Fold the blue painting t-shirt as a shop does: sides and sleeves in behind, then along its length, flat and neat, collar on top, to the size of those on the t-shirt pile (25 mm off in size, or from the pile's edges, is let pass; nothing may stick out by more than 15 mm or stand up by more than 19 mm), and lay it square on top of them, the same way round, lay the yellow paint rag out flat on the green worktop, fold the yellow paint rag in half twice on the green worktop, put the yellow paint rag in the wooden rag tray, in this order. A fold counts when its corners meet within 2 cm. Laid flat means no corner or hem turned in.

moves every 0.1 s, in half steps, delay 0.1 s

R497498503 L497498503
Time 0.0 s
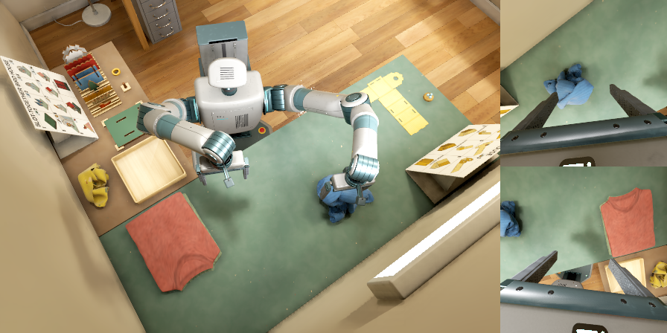C569 R481776342500600500401500484128e422749387 L586798336500600500401500483128e601770410

R497496503 L497496503
R497492503e504496496 L497490503e497494494
R499484501e502486496 L499482501e497486494
R499474501e502476496 L497472503e497476494
R497464503e502468496 L497464503e499468496
R497456503e502460496 L497456503e499460496
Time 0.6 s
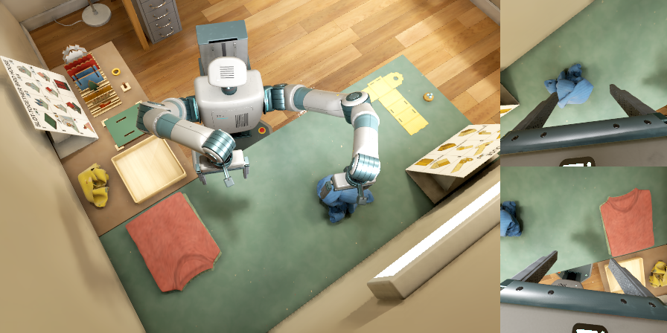C569 R482772342500600500401500484128e422745387 L586795336500600500401500483128e601766410

R497448503e503454497 L499448501e497452494
R497442503e507450496 L499440501e493448493
R497434503e513448499 L497434503e489444491
R499436501e513448499 L497434503e490446493
R499440501e507450496 L497440503e495448494
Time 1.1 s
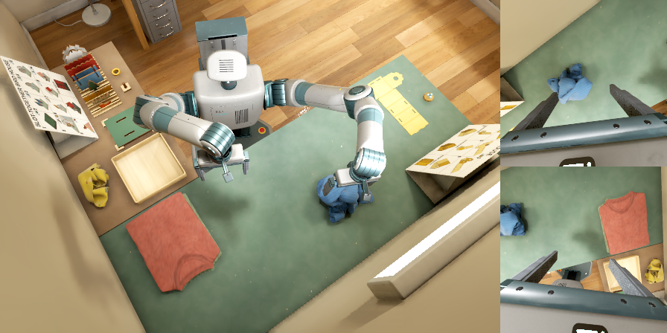C569 R481761342500600500401500484128e423734388 L586783336500600500401500483128e600755410

R497446503e502450493 L499446501e497450494
R496444501e503448497 L497444500e497448494
R496444501e503448497 L497442500e496446496
R497442503e504448499 L497442503e496446496
R497446503e502450493 L497446503e499448496
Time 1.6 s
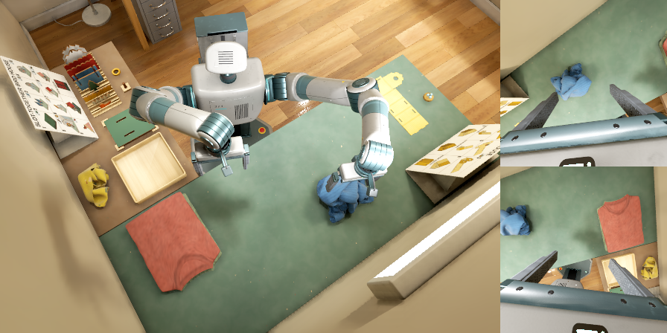C569 R481748342500600500401500484128e423722388 L586771336500600500401500483128e599743410

R497446503e503450494 L497444503e499448496
R497444503e504448496 L497442503e497448494
R497446503e503450494 L497444503e497448494
R497444503e506448497 L497442503e496448493
R497446503e503450494 L497446503e497450494
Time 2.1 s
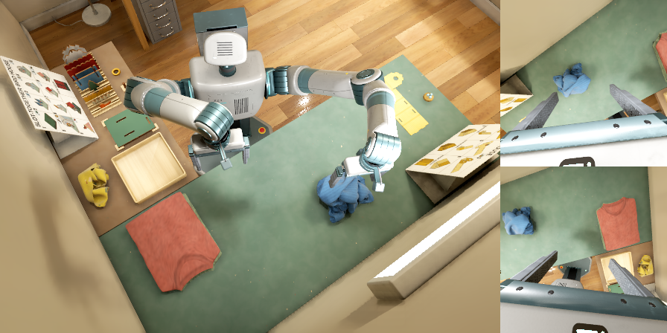C569 R482737342500600500401500484128e423711388 L586759336500600500401500483128e600731410

R497446503e502452493 L497446503e497450494
R497446503e503450494 L497446503e497448494
R497446503e503452494 L497446503e497448494
R497444503e506450497 L497444503e495448494
R497446503e504452496 L497446503e497450494
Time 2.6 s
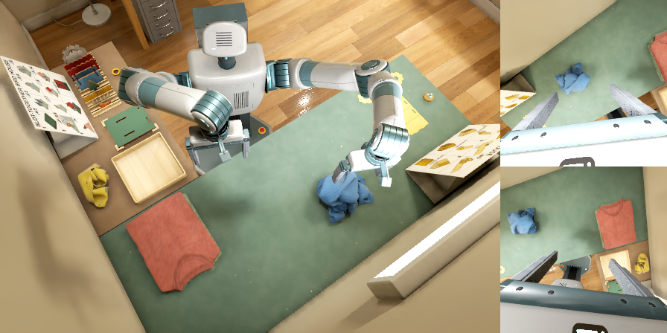C569 R482724342500600500401500484128e423699388 L586747336500600500401500483128e600720410

R497446503e506450497 L497444503e496450493
R497448503e502452493 L497446503e497450494
R497448503e502452493 L499446501e497450494
R496448501e502452493 L497446503e497450494
R496446501e504452496 L497446503e496450493
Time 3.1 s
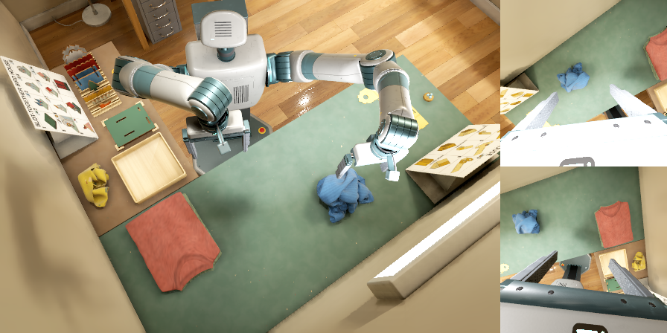C569 R482713342500600500401500484128e423688387 L586735336500600500401500483128e600708410

R497448503e503452494 L497446503e496450493
R497446503e504450496 L497446503e496450493
R497446503e504450493 L496446501e496450493
R497444503e504450496 L496444501e496448493
R497444503e506448497 L497442503e495448494
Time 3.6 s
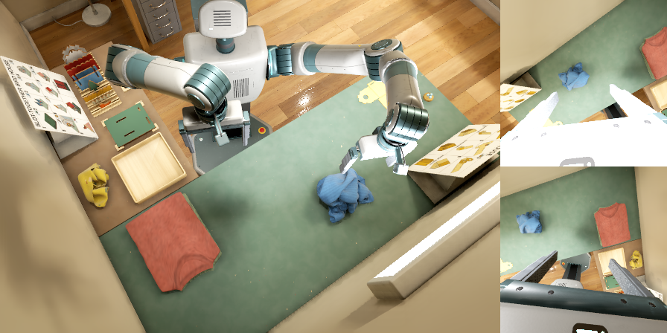C569 R482702342500600500401500484128e423677387 L586724336500600500401500483128e600697410

R497444503e506450497 L497444503e495448494
R497446503e503452494 L497446503e497450494
R497452503e499452493 L497450503e500452494
R497460503e495452491 L497458503e504454496
R497468503e496462493 L497466503e503464497
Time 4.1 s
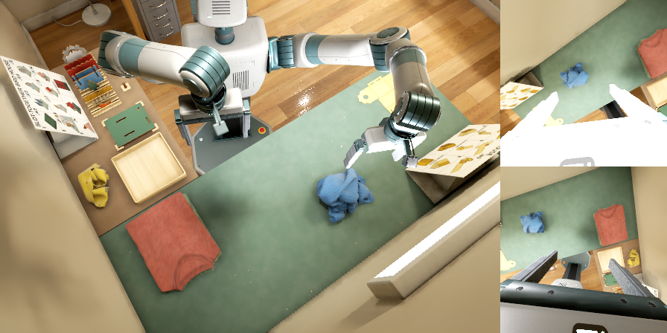C569 R482691342500600500401500484128e422665387 L586713336500600500401500483128e600686410

R497476503 L497476503
hold
hold
hold
hold
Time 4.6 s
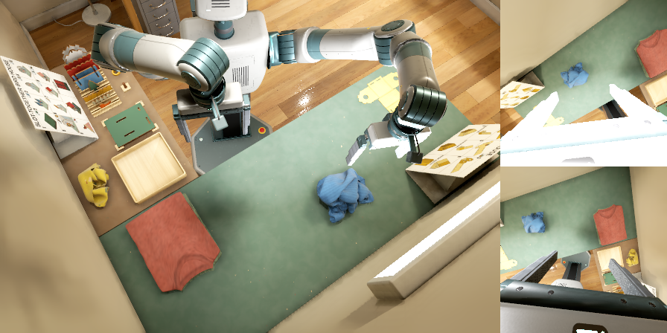C569 R482688342500600500401500484128e422662387 L586711336500600500401500483128e600683410

hold
B500500502
B500500511
L497496503 B500500526
B500500541
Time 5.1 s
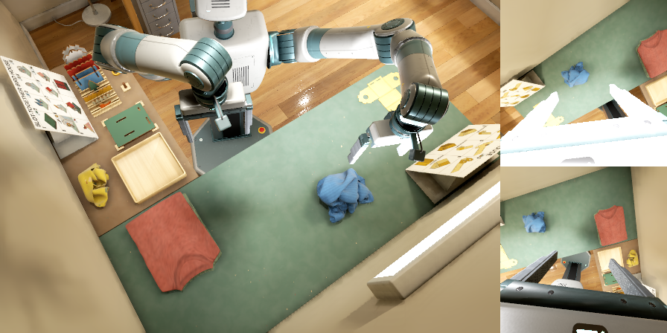C569 R486688342500600500402500480128e425662385 L590711340500600500402500480128e602683415

B500500554
B500500564
B500500569
B500500570
B500500567
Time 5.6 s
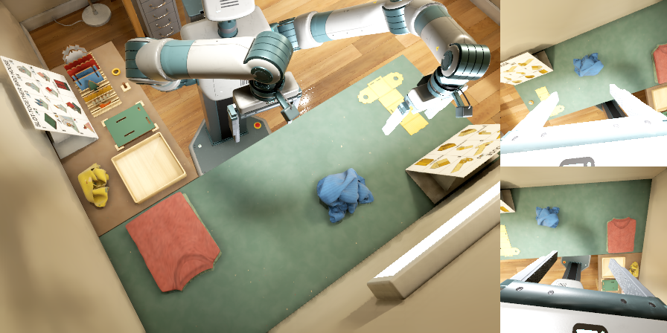C569 R517688348500600500409500458128e447662376 L619711370500600500409500458128e613683445

B500500559
B500500547
B500500533
B500500517
hold
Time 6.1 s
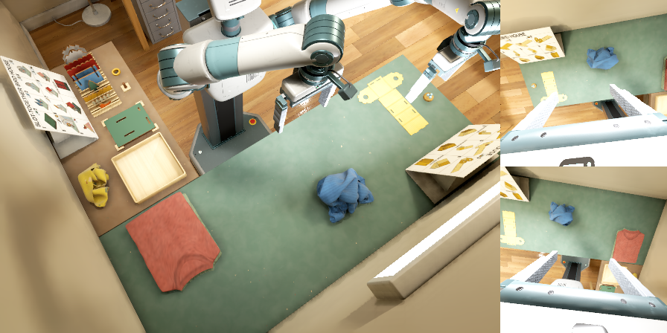C569 R535688356500600500417500444128e462662372 L633711393499600500417499444128e615683466

hold
hold
hold
hold
R497498503 L494532497500488500495
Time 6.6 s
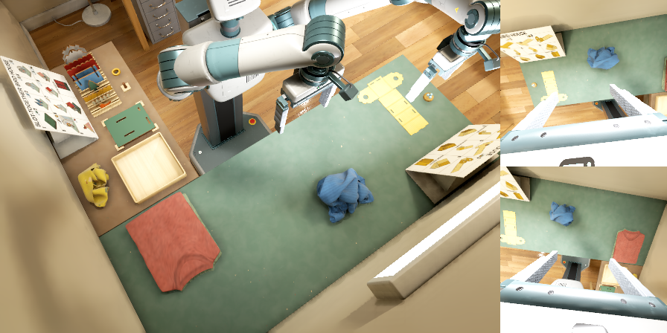C569 R535688355500600500417500445128e462662372 L633711393500600500417500444128e615683466

L493566490500476500490
L493594484500466500500
L498602483500464500495e531534512
L499602484500462500500
L499600487500462500496
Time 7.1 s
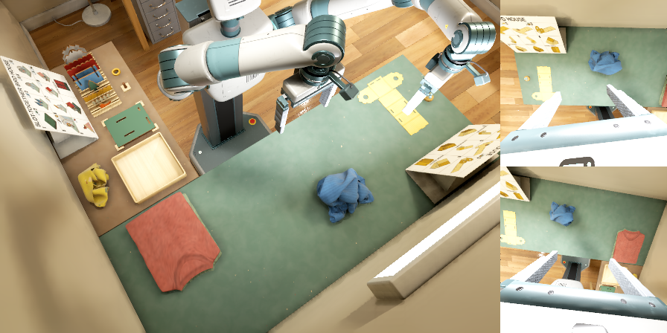C569 R535688355500600500417500445128e462662372 L632729389500600500431500427113e621689469

L496600487499462501500
L495600486499464501495e523532501
L495602483500464500500
L496598481500464500495
L496600481499462499500
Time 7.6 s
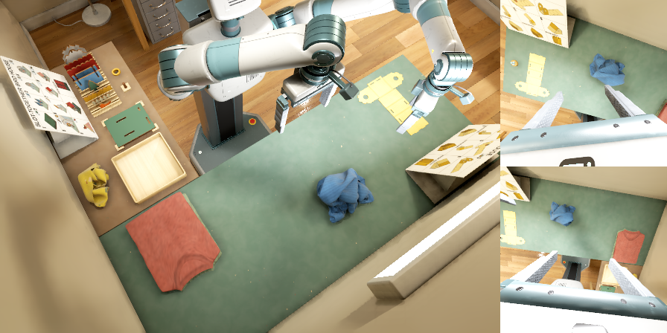C569 R535688355500600500417500445128e462662372 L632751386500600501454501411099e626695470

L498600483497462500495e516532488
L495600486497464500500
L496598487500464500495
L495596486500464500500
L496598484500464500495
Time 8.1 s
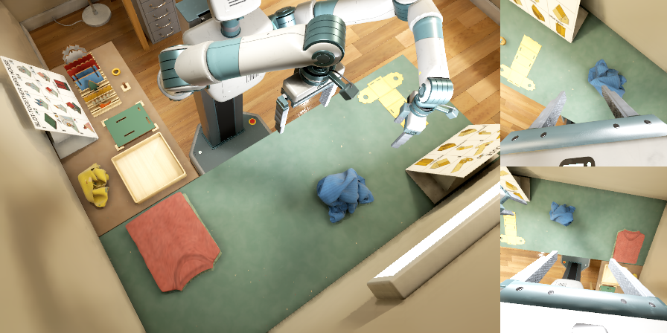C569 R535688355500600500417500445128e462662372 L632773382500600500481500402089e629702467

L495598483500464500500e519550477
L496600484500462500496
L496600484500462500500
L496600481499462499495
L496602481499464499500
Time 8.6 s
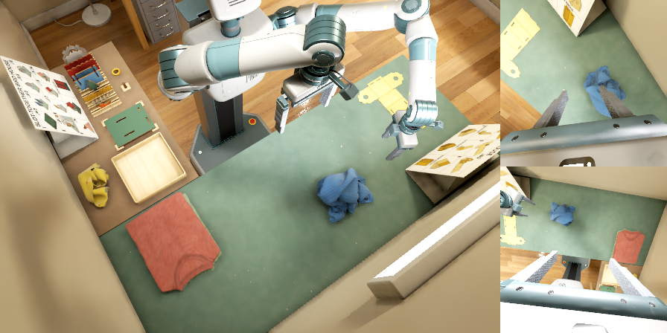C569 R535688355500600500417500445128e462662372 L632795379500600501509501400075e633712462

L496602481499464499495
L498602483497464500500
L498602486497464500495e510562469
L498602489499464499500e514574474
L496600487500462500495
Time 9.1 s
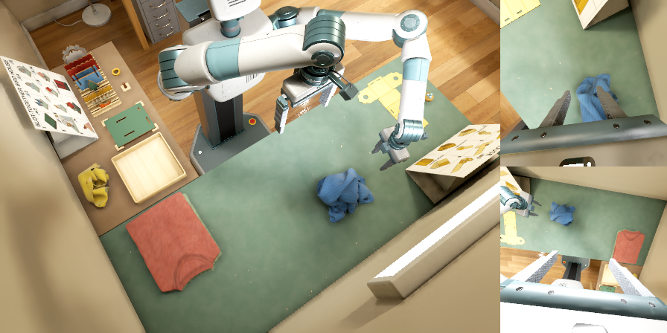C569 R535688355500600500417500445128e462663372 L632818375500600500535500406065e635724456

L496600484500462500500
L496596484499464499500
L495568488499476499500
hold
hold
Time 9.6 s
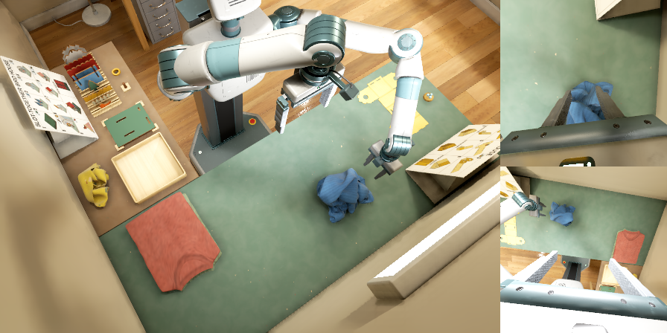C569 R535688355500600500417500445128e462662372 L632836372500600501555500416060e635734450

hold
hold
hold
hold
hold
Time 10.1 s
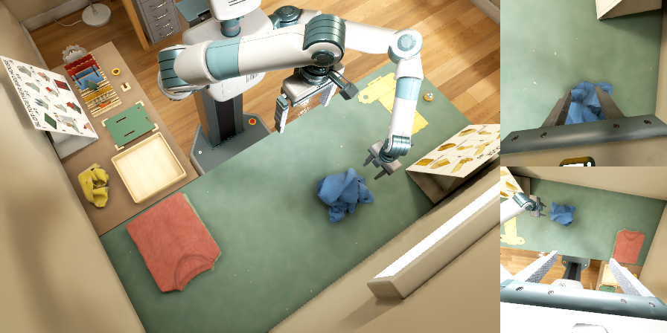C569 R535688355500600500417500445128e462662372 L632836372500600500555500416060e635734450

L496496501
hold
hold
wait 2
L496504501493500510503
L491512503488500519500
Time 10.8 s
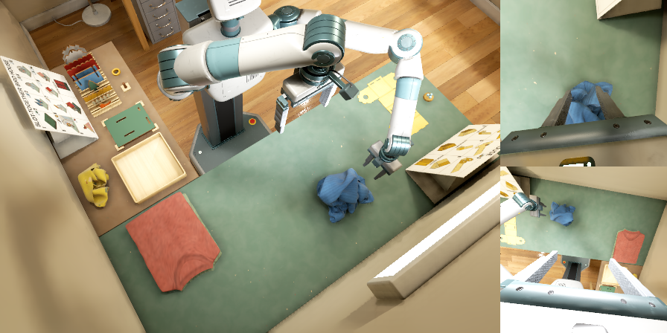C569 R535688355500600500417500445128e462662372 L632835372500600500555500416060e635734451

L490518504482500528497
L489518502481500529494
L489518502481500529500
L490518501481500529500
L490518501481500529500
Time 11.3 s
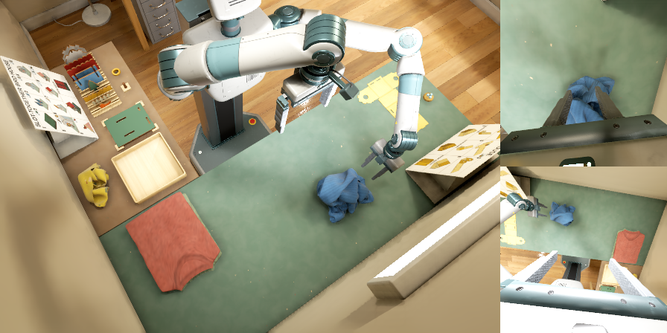C569 R535688355500600500417500445128e462662372 L630840372480597488555501416057e640744461

L491518503479500528500
L490516504479498528500
L491514503479498528503
L487520498487500521500
L483528494494500511497
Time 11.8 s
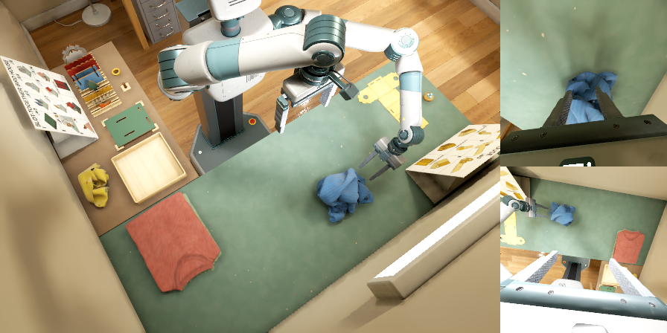C569 R535688355500600500417500445128e462662372 L629844373461588474555500417060e643755470

L478534488
L475536488
L476538489499500499500
L481534491
L486524494
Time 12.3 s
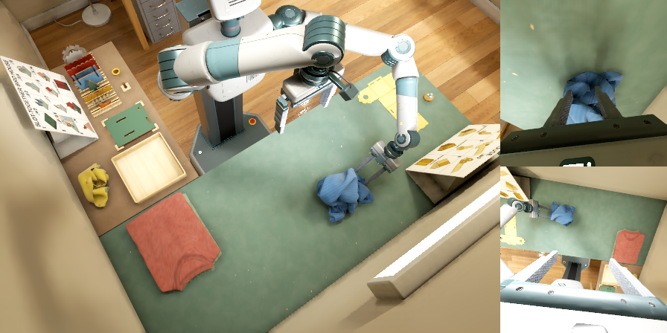C569 R535688355500600500417500445128e462662372 L624852370458587473555500416056e642760467

L490510495
hold
L496498501500500500490
hold
L499498501
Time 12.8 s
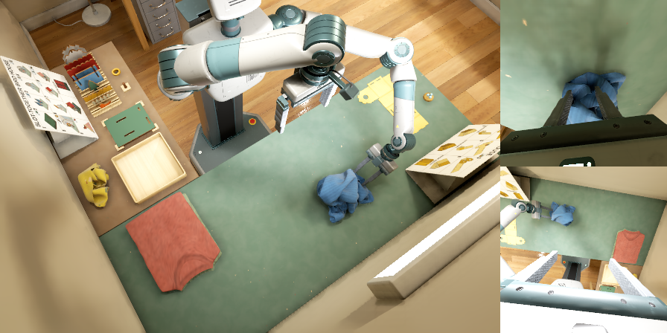C569 R535688355500600500417500445128e462662372 L623854370458587473555500416045e641761466

L499498501500500500497
L497498500
hold
L497498500500500500490
hold
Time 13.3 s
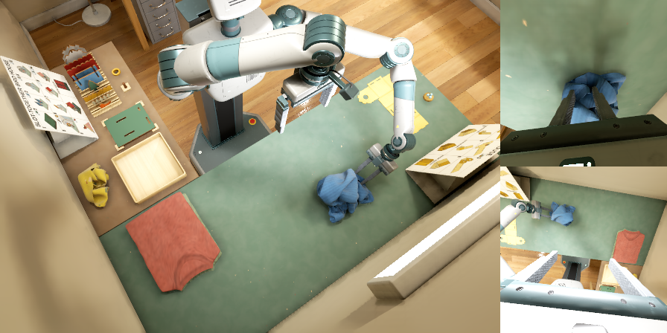C569 R535688355500600500417500445128e462662372 L623854370458587473555500416032e641761466

hold
hold
L499496501500500500490
hold
L497496500500500500489
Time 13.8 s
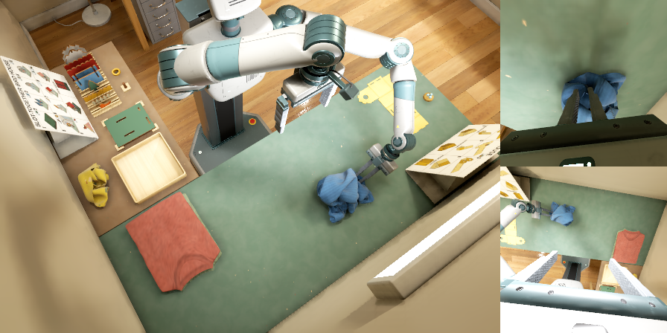C569 R535688355500600500417500445128e462662372 L623854370458586473555500416023e641762466

L496498501
L496498501500500500494
L496498501500500500494
hold
hold
L499498501
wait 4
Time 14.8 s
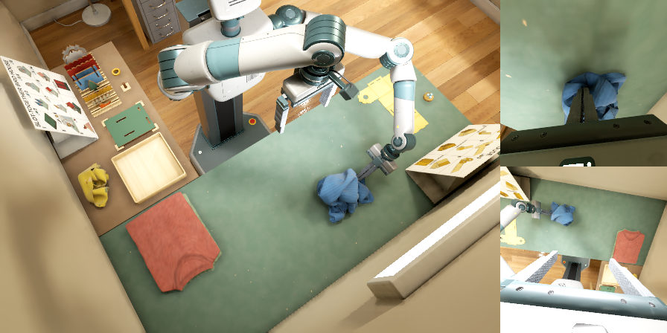C569 R535688355500600500417500445128e462662372 L623854370458586473555500416003e641762466

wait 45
R490506501510510496500 L498468504499500501500e503484506
R484512504520518492500 L500438508497500503500
R479518503527526488500 L502416511496500504500
R477518505530528488500 L500412511497500506500
R479520506530528488500e448516453 L500412511497500506500
R481520506530528488500 L498412513497500506500
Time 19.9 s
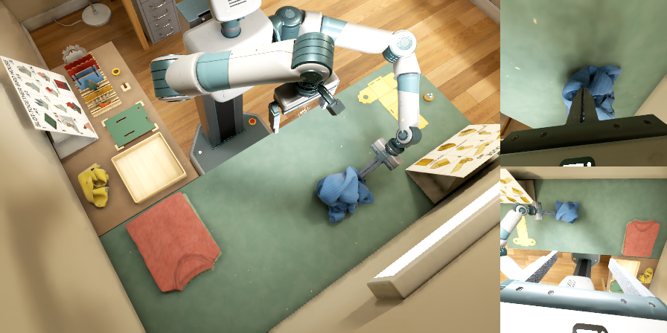C569 R532691356507599515410513459128e454666365 L624841371456585471555500417003e643755472

R483518505530528488500 L498410513496500507500
R481518504532528487500 L494406514496500507500
R480516502532526487500 L492402512494498508500e503466527
R480516502532526487500 L488396508494496508500
R480514502530528488500 L486392508493496510500
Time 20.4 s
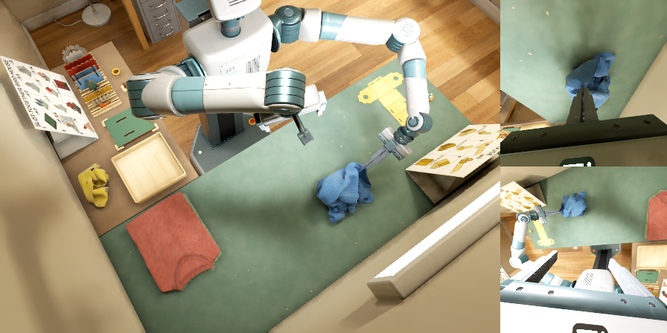C569 R529695357521592534406528482128e439670356 L624821374452581467556500417003e644747480

R481516504529528487500e435530471 L484390509493496510500
R483516502529528487500 L483390511493494510500
R481514504529528487500 L483390511493494510500
R482512501530528488500 L481388509493494510500e498468527
R482512501530528488500 L481388509493494510500
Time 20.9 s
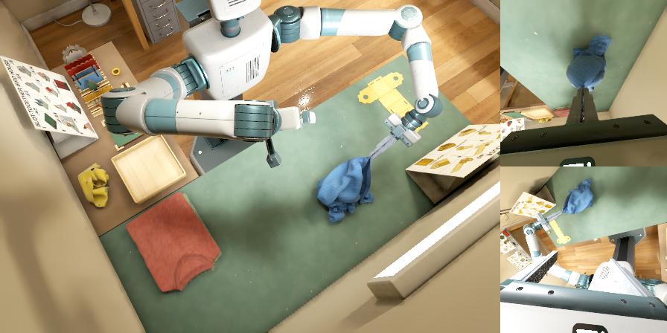C569 R526699357537580546408537510128e423677350 L621798376448576461560499420003e644741488

R483514499530526488500 L481388509493496510500
R483514499532526487500 L483390511491494511500
R483516497530528488500e430542483 L483390511491494511500e496472520
R483514497530528488500 L483390511491494511500
R483514499529528487500 L483390511493496510500
